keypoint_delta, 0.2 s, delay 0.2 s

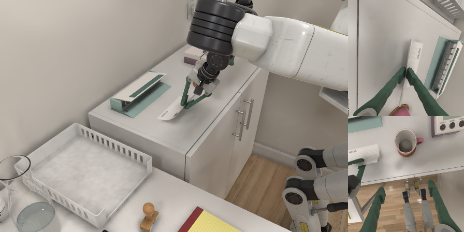R 239 486 1041, 0 100 0, 52 0 85, 124. L 47 628 920, -41 89 22, -77 -46 43, 2. Camera 1469, 0 60 80, 100 0 0

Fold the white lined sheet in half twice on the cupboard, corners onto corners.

R500500500 L498522501505505498520509489
